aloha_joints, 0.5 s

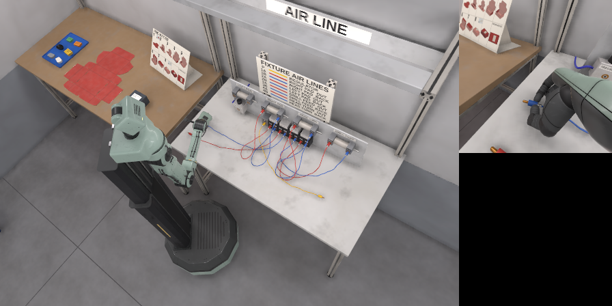R joints -73 3 101 14 -61 20, 153 547 21, -38 22 -90, 50 87 0, 1, tips 23 40 128, 25 67 131, 8 54 76, -13 52 67. Torso joints 745. Base. Camera 609 -826 1925, -12 50 -86, 99 -2 -15
[-1.280, 0.050, 1.757, 0.237, -1.070, 0.350, 0.01, 0.023, 0.040, 0.128, 0.025, 0.067, 0.131, 0.008, 0.054, 0.076, -0.013, 0.052, 0.067, 0.745, 0.000, 0.000, 0.000]

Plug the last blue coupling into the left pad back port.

[-1.264, 0.038, 1.816, 0.217, -1.093, 0.418, 0.00, 0.023, 0.045, 0.127, 0.025, 0.063, 0.129, 0.008, 0.054, 0.076, -0.013, 0.052, 0.067, 0.745, 0.000, 0.000, 0.000]
